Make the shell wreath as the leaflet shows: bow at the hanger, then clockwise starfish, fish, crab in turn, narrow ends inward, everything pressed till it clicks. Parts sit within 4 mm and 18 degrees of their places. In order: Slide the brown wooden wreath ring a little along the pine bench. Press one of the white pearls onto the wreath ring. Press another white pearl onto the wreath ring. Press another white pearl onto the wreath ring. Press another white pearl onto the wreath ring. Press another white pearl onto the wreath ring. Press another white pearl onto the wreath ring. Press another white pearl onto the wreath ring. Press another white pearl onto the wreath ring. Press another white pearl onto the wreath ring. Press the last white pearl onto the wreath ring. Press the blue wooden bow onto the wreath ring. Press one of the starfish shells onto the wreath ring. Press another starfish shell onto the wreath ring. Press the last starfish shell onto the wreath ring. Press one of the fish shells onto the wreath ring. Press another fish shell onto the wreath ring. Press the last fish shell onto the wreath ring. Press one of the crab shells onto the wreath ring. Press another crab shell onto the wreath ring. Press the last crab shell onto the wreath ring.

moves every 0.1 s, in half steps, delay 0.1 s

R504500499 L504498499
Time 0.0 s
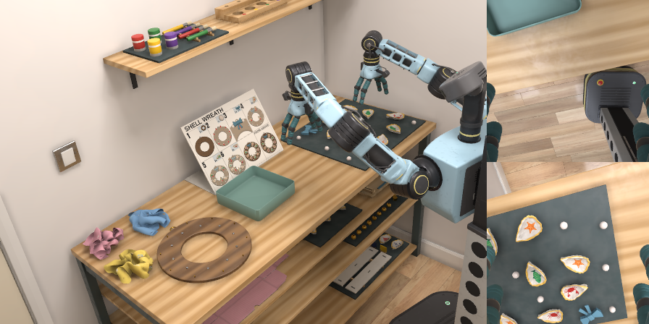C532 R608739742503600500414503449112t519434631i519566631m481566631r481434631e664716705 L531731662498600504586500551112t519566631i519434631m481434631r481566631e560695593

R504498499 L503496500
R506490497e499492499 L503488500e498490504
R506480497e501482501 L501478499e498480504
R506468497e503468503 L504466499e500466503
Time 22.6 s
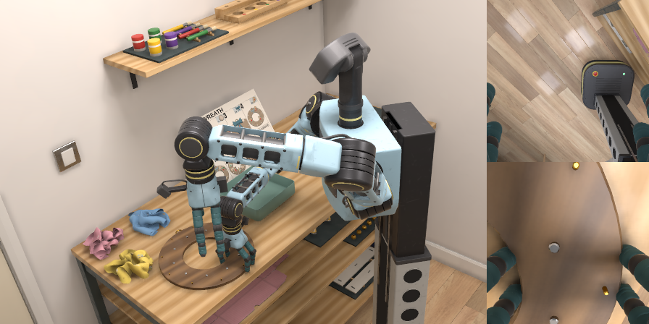C532 R465807593499600502583502445077t518454631i519546631m481548631r481454631e509748655 L466681479496600500492500600112t519566631i519434631m481434631r481566631e541645474

R511500486500530500500
R509500489500526500500
R508500491500522500500
hold
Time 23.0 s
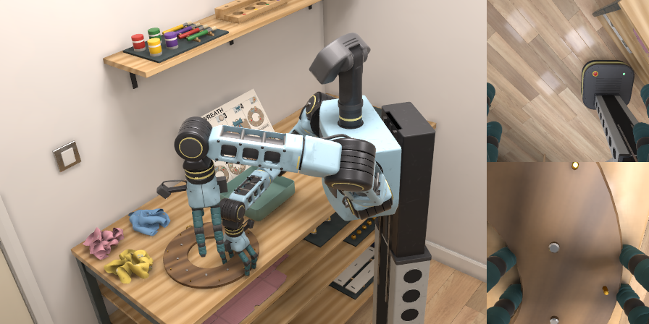C532 R466807591499600503576503435077t518454631i519546631m481548631r481454632e509750653 L466681479496600500492500600112t519566631i519434631m481434631r481566631e541645474

hold
hold
hold
R503500503500508500500
R505500504500510500500
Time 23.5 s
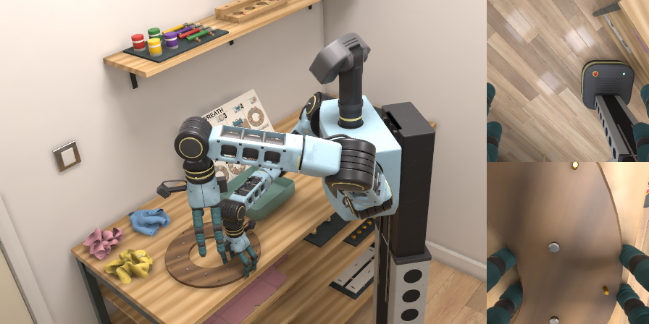C532 R467807590499600503573503432077t518454631i519546631m481548631r481454632e510750652 L466681479496600500492500600112t519566631i519434631m481434631r481566631e541645474

R505498504500512500500
R503498505500512500500
hold
Ri499473498m499471498r499526498
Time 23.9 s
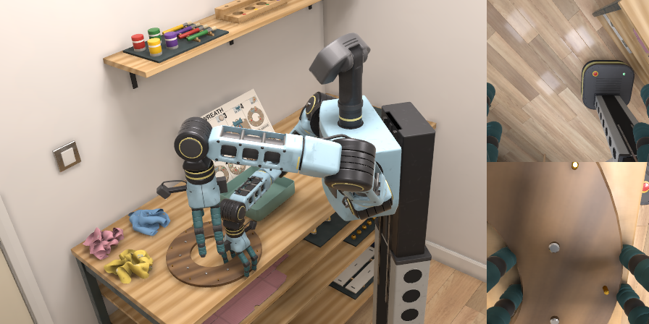C532 R467807590499600503570503428077t518454631i519546631m481548631r481454632e510750652 L466681479496600500492500600112t519566631i519434631m481434631r481566631e541645474

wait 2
Rt501509500i499486500m499485500r499513500
R503498500t499500500i500499500m500499500r500501500
R503496500t500498500i500502500m500502500r500498500
R503492500t500496500i500504500m500504500r500496500
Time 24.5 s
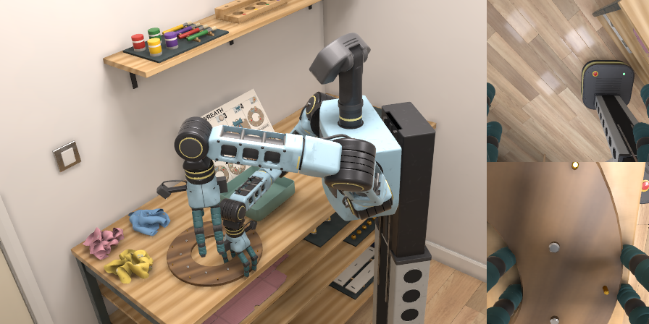C532 R467807591499600503569503428079t517452631i519547631m481549631r481453631e510750652 L466681479496600500492500600112t519566631i519434631m481434631r481566631e541645474

R502480501t501491500i500509500m500508500r500492500
R502466501t501491500i500509500m500508500r500491500
R502450501t501494500i500506500m500504500r500494500
R500444503t500499500
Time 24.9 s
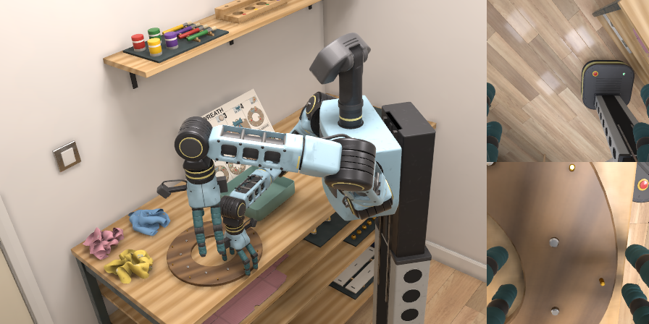C532 R467802591499600503568503427097t518443631i519556632m481557631r481445632e510750653 L466681479496600500492500600112t519566631i519434631m481434631r481566631e541645474

R500456503t500501500
hold
R502492501
hold
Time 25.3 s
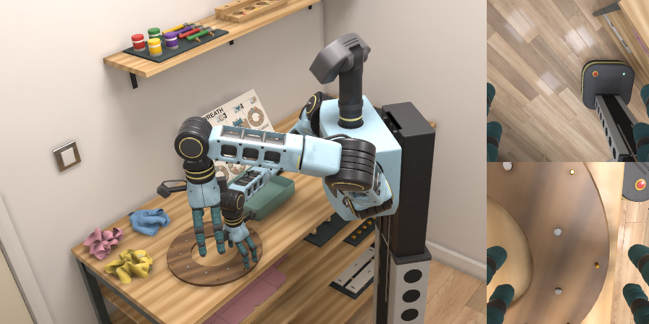C532 R467797591499600503568503427097t518444631i519556632m481556631r481444632e508749653 L466681479496600500492500600112t519566631i519434631m481434631r481566631e541645474

hold
hold
R502478510500506500500t500512500i500490499m500488500r500510499
R504456521499512502500
R508442548499520502500t500512500i500490500m500489500r500510500
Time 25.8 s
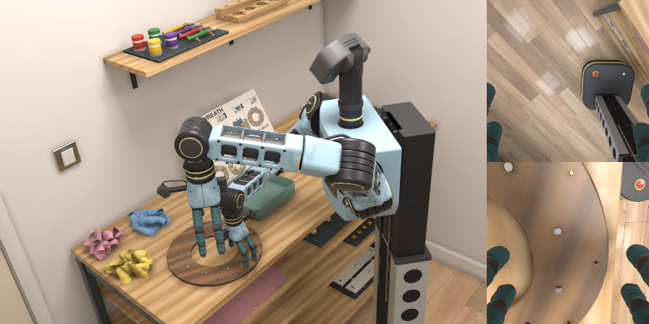C532 R467795591499600503567503426087t518449631i519552631m481552631r481448632e508749653 L466681479496600500492500600112t519566631i519434631m481434631r481566631e541645474

R513442573499524502500t500512500i500489500m500489500r500511500e525492554
R518456602499526502500t500512500i500488500m500489500r500512500
R521472623499526502500t500512500i500488500m500489500r500511500
R524486635499526502500t500512500i500488500m500489500r500512500
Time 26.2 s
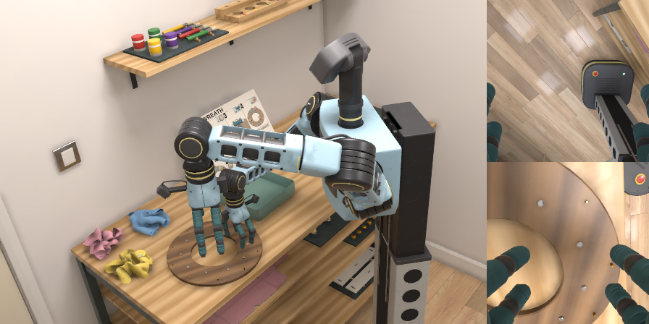C532 R469786604498600502556502417059t518464631i519540631m481539631r481461631e512747662 L466681479496600500492500600112t519566631i519434631m481434631r481566631e541645474

R526494640499526502500t500511500i500488500m500488500r500512500
R529498642500526500500t500505500i500488500m500488500r500512500
R532500642500526500500t500504500i500495500m500494500r500505500
R536502640502526501500t500501500i500498500e583404598
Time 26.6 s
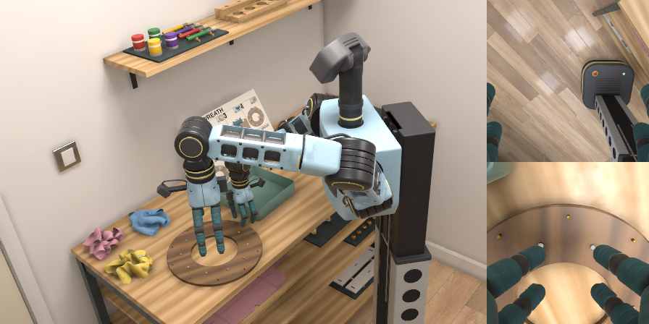C532 R474785627497600500543502410036t518475631i519527631m481526632r481474631e524740681 L466681479496600500492500600112t519566631i519434631m481434631r481566631e541645474

R536502633502526501500t500506499i500494498m500493498r500507498
R531500608502520501500t500501500i500499500m500498500r500501500
R524498579502516501500t500504499i500492498m500492498r500508498
R519498559502512501500t500498500i500500501m500501500r500500501e510398532
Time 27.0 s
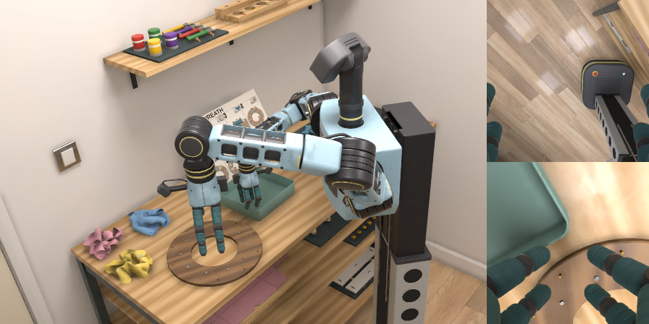C532 R480785649496600501530502405029t518478631i519523631m481522631r481477631e537721697 L466681480496600500492500600112t519566631i519434631m481434631r481566631e540645474

R518498548500510500500e514420521
R519498544500508500500i500502501m500503501
R526498563499512502500
R538498593500518503500r500499500
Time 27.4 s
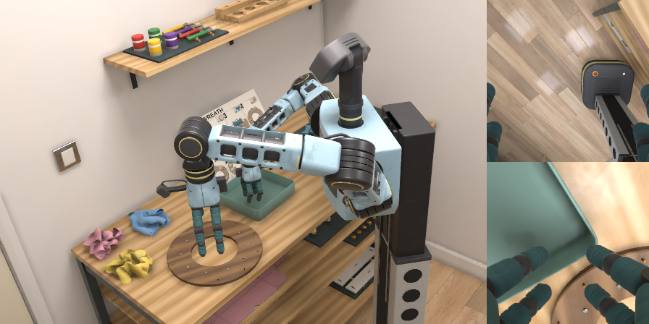C532 R482785658496600500523501403030t518477631i519523631m481523631r481477631e544711701 L466681479496600500492500600112t519566631i519434631m481434631r481566631e540645474

R552498620502524501500e654594453
R564500630504526501500e645590433
R570502629504528501500e628588416 L503500500
R574506625503528500500e602572416
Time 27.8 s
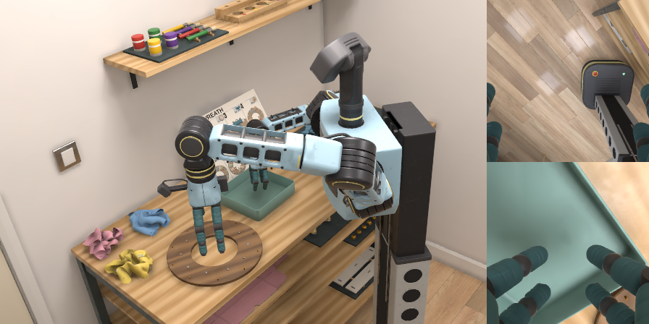C532 R492785679494600501509501400030t518477631i519523631m481523631r481477631e570726691 L466681480496600500492500600112t519566631i519434631m481434631r481566631e540645474

R574504622503528500500e578546429
R572502618503528500500e558536439
R575498617502526501500e544526449
R579500616502526501500e537516458
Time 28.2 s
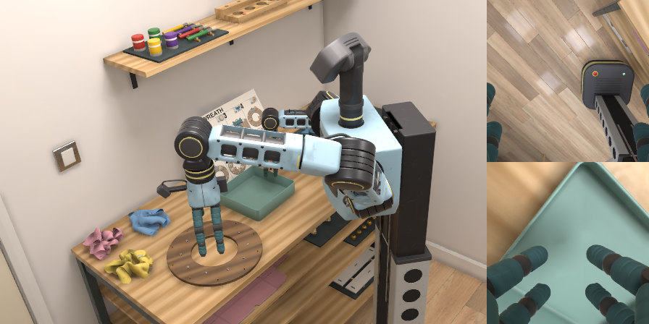C532 R504785699493600502493501400030t518477631i519523631m481523631r481477631e582733680 L466681479496600500492500600112t519566631i519434631m481434631r481566631e540645474

R583500614502526501500e527520460
R587500609502526501500e519518467
R589502606502528501500e516514474
R592504603502528501500
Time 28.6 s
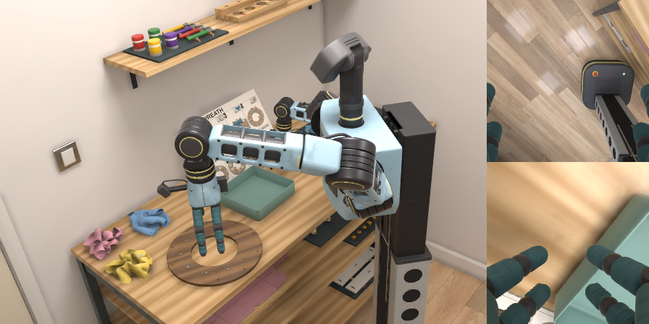C532 R516785716492600503480501402030t518477631i519523631m481523631r481477631e585735675 L466681479496600500492500600112t519566631i519434631m481434631r481566631e540645474

R594504603502528501500
R597502600503526503500
R598500598504526501500e498502499
R601502595503526500500e489508501
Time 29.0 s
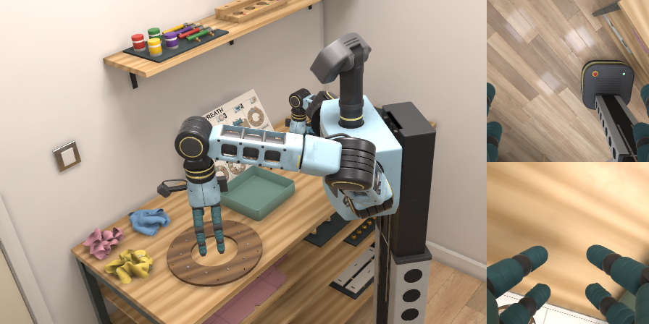C532 R535785736491599505463502407030t518477631i519523631m481523631r481477631e588734674 L466681480496600500492500600112t519566631i519434631m481434631r481566631e540645474

R600504589502526501500
R600508586502526501500
R598514582502526501500
R598522580503526500500
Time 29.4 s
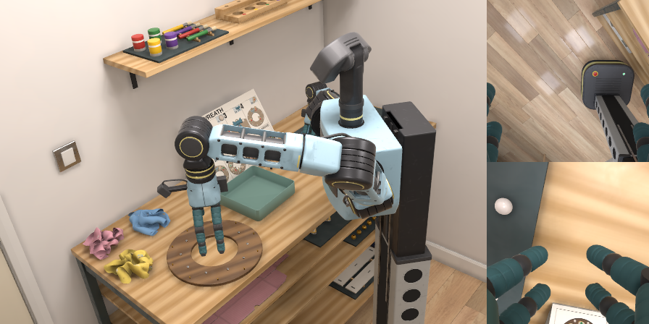C532 R552785752491599507449501414030t518477631i519523631m481523631r481477631e585733677 L466681480496600500492500600112t519566631i519434631m481434631r481566631e540645474

R583534565503524500500
R565546547503522500500
R540542527
hold
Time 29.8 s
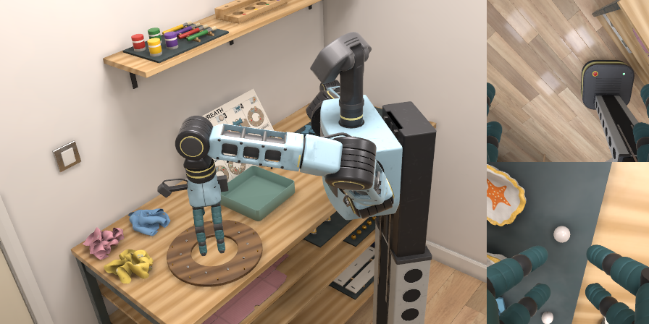C532 R564790761491599508439501421030t518477631i519523631m481523631r481477631e583731681 L466681480496600500492500600112t519566631i519434631m481434631r481566631e540645474

R504512501501502498500
hold
hold
hold
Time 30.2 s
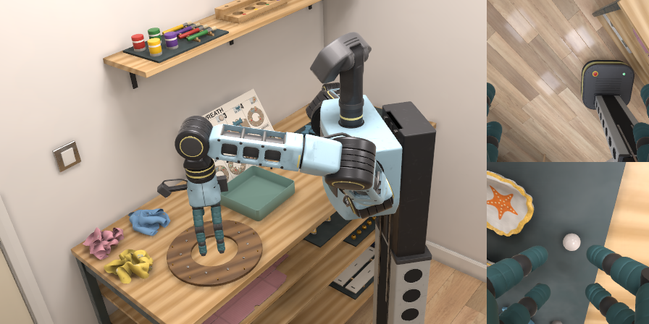C532 R565793762492599509438502422030t518477631i519523631m481523631r481477631e582731681 L466681480496600500492500600112t519566631i519434631m481434631r481566631e540645474

hold
hold
R500500497
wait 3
R489524507502500501500
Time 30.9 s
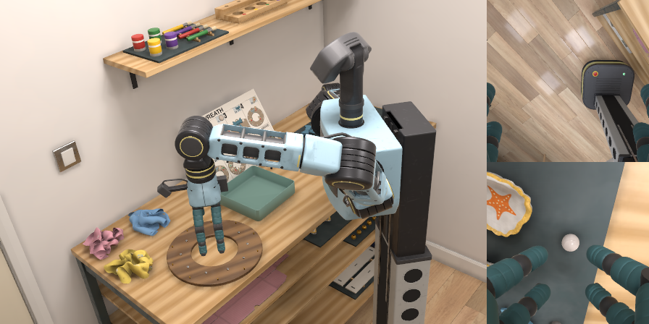C532 R565793762492599509438502422030t518477631i519523631m481523631r481477631e582731681 L466681480496600500492500600112t519566631i519434631m481434631r481566631e540645474

R480548512
R478560511
R487554507
R496538502
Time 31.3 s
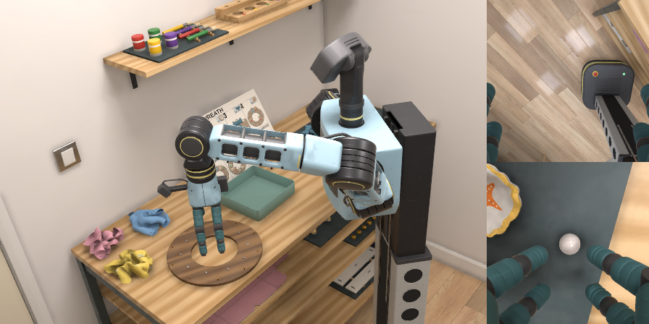C532 R562802764492599509438502422030t518477631i519523631m481523631r481477631e577733683 L466681480496600500492500600112t519566631i519434631m481434631r481566631e540645474

R498520499
R501508498
R501502498
hold
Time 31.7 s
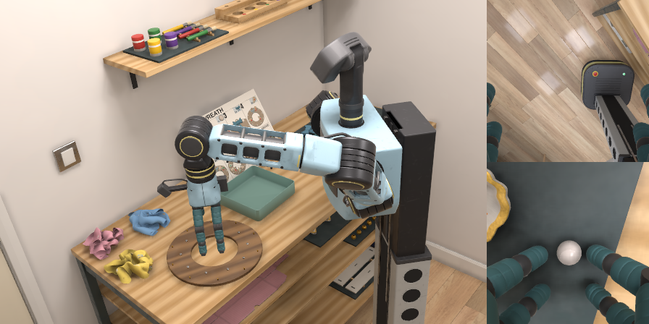C532 R561804764491599509438502422030t518477631i519523631m481523631r481477631e575734684 L466681480496600500492500600112t519566631i519434631m481434631r481566631e540645474

hold
R501500498t500504501i500495500m500495500r500506500
R501498498
Rt500505500i500495500m500495500r500506500
Rt500506500i500494500m500495500r500506500
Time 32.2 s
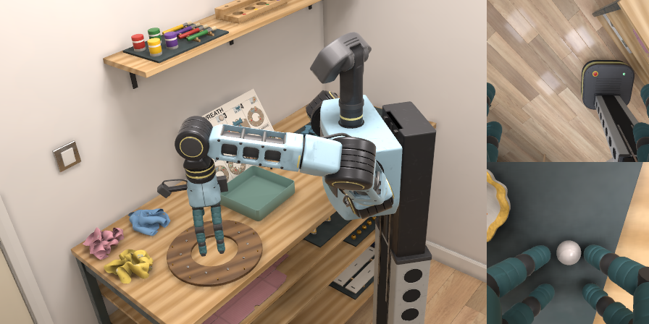C532 R561804764492599510438502422023t518480632i519519631m481519631r481482631e575734684 L466681480496600500492500600112t519566631i519434631m481434631r481566631e540645474

Rt500506500i500495500m500495500r500506500
Rt500506500i500495500m500495500r500506500
Rt500501500i500499500m500495500r500506500
Rm500495500r500506500
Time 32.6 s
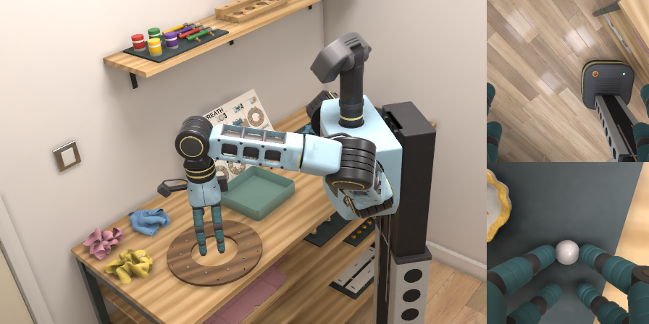C532 R561804764492599510438502422017t518484632i519516632m481514631r481488631e576734684 L466681480496600500492500600112t519566631i519434631m481434631r481566631e540645474

Rt500500499m500495500r500506500
Rm500495500r500506500
R501490498m500495500
R503470500i500498499r500501499
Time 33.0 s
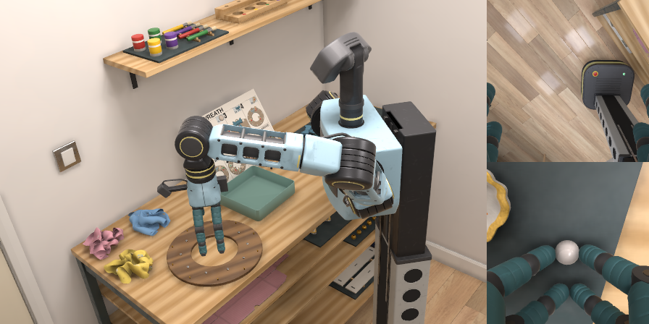C532 R561804764492599510438502422018t518483631i519516632m481509631r481494632e576734684 L466681480496600500492500600112t519566631i519434631m481434631r481566631e540645474

R501446496502498501500t500503499i500495498m500497498r500503498
R493424487500494500500m500498498
R474416466500490500500t500504499m500498498
R449420446500484500500t500503499i500496499
